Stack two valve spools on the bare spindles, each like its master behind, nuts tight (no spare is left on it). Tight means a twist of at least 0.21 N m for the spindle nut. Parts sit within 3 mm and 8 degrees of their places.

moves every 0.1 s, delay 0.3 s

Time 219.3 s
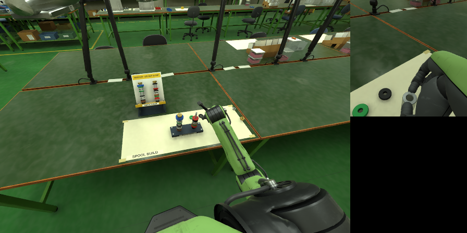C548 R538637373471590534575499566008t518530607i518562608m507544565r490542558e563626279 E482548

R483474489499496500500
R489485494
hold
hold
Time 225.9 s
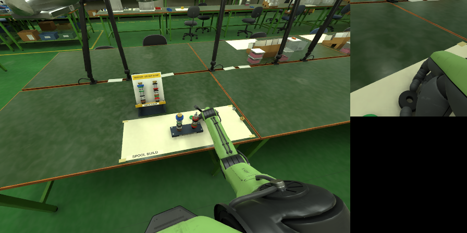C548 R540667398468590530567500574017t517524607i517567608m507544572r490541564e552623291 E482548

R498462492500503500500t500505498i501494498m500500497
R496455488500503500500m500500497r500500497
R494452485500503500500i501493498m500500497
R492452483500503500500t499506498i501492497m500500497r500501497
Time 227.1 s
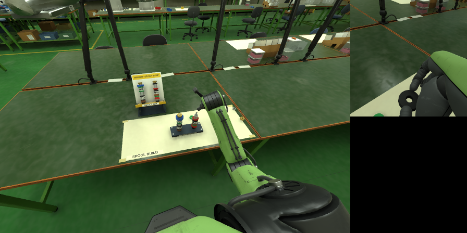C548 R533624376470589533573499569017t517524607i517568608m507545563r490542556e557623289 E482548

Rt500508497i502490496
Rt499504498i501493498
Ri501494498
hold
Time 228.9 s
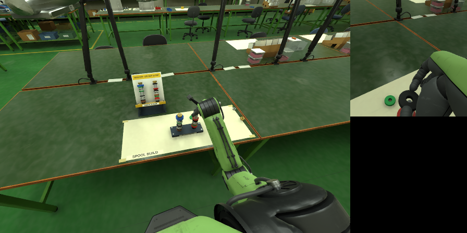C548 R524628370466590528564500577017t517524607i517568608m507545563r490543557e553628283 E482548

R500509500500499500500t500501500i500498500m500500501
R500505499t500499500i500501500m500500499
Rt499498500i499502500m500500499
Rt499496500i499503500
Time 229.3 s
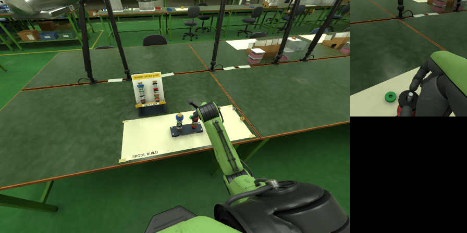C548 R524632370466590528563499578017t517524607i517568608m507545563r490543557e554629280 E482548

Rt499495500i499504500
Ri500507500m500499505r500498504
Ri500504500m500499506r500499505
Ri500502499m500501507r500499505
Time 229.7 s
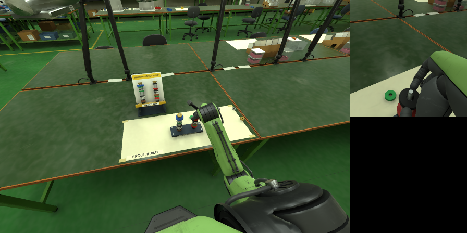C548 R524633370466590528563499578021t516521607i517571608m507545563r490543557e554629279 E482548

R500499500m500500506r500499505
R505491496500503500500m500500505r500499504
R512481491500506500500m500499504r500499503
R525485492499510498500r500500502
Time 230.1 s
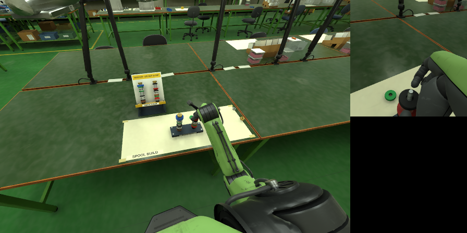C548 R524633370466590528563500578027t516518607i517575608m507545569r490541562e554629279 E482548

R538496497497514497500
R545506504495516496500
R547512510494516495500
R547514513494515495500
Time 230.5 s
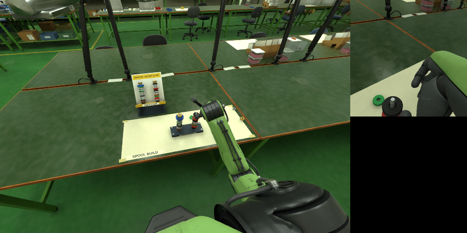C548 R533628367471590531571499570026t516518607i516575607m507544574r490540566e559627281 E482548

R547514513494515495500
R548514513493514496500
R548515513493514496500t500502500i500498500
R548516512493513497500t500502499
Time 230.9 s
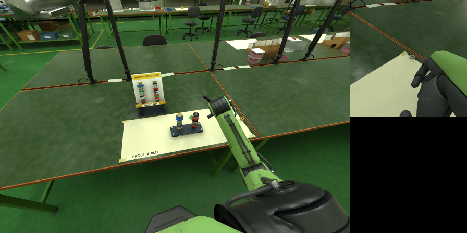C548 R553633371483595528586500552026t516518607i516575607m507544574r490540566e568621284 E482548

R548515512493512497500t500501500
R547515512493509497500t500502499i500498499
R547514512493506497500t501500500i500499500
R547515512493503497500t500501500i500497500
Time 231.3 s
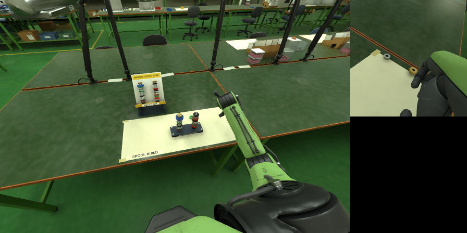C548 R576641378494598518595500531024t516520606i516574607m507544574r490540566e573614291 E482548

R547515512493500497500t501505499i501494499m500500497r500500497
R544518511493495497500t500501500i500501500m499500500r500499500
R542521511494490497500t500499500r500500501
R530523508496489498500m500500502
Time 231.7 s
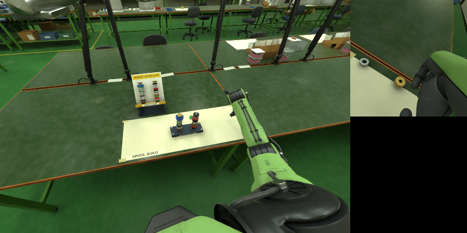C548 R597648383498600507597500526020t517522606i517570607m507544574r490540565e574607298 E482548

R515523504498491499500
R505516501500494499500
R501506500
hold
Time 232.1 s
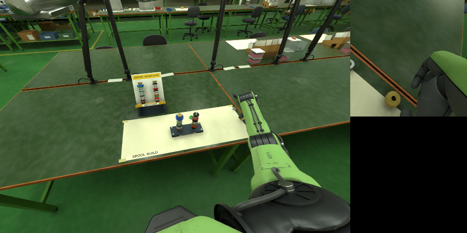C548 R610658386500600500592500538022t517521606i517573607m506544574r490540566e573602303 E482548

hold
hold
hold
R500500500
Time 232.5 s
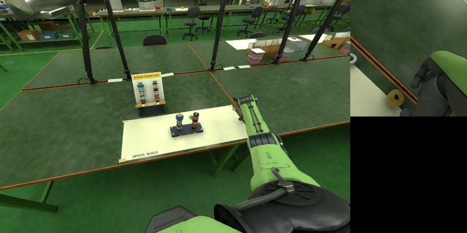C548 R611660386500600500591499541023t517521606i517573607m506544574r490540566e573603303 E482548

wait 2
R500502503500497500500
R500506505500495500500
R499507506500494500500
R498507506500495500500
R498507505500495500500
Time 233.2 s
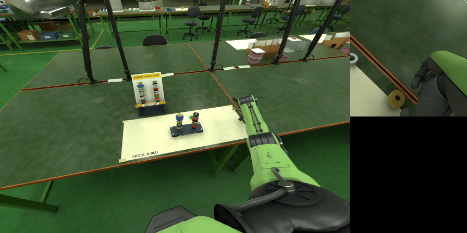C548 R611661388500600500590499544023t517521606i517573607m506544574r490540566e573602304 E482548

R499507503500496500500t500504500i500496500
R499506502501497500500t500505500
R499505502501497500500i500495500
R499504501500498500500i501495500
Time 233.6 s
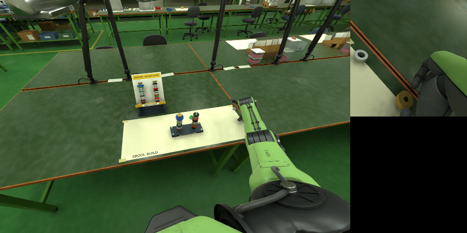C548 R610664389500600500586500550022t517521606i517572607m506544574r490540566e571601306 E482548

hold
Rt501501500i501496500
Ri500501500
Rt500501499i500498499m500500499r500500499
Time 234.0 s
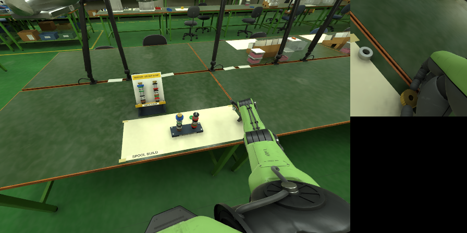C548 R610666390500600500585500553015t517526606i517567607m506544574r490540566e571601306 E482548

R500498500t500505498i501494497m500500497r500500497
R500493500500502500500t500507497i501491496
R498485499500504500500i501492497m500500497r500500497
R488478496500506500500t500509497i501491497m500500497r500500497
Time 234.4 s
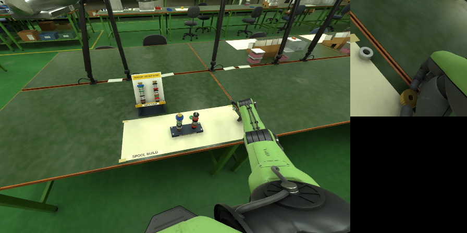C548 R610666390500600500585499553013t517526606i518565607m506544573r490540565e571601306 E482548

R476474493500506500500m500500497r500500497
R465474490i502490496m500500497r500500497
R457476488500500500500m500500497r500500497
R453478488500496500500
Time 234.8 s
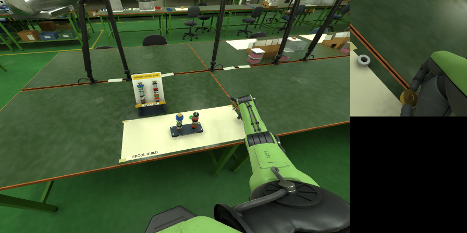C548 R606659389501600501588499547012t517527606i517565607m506544570r490540562e572603304 E482548

R452479488499492500500m500500497r500501497
R452480488499489500500
R451481488499487501500
R451481488499486501500m500501498r500501499
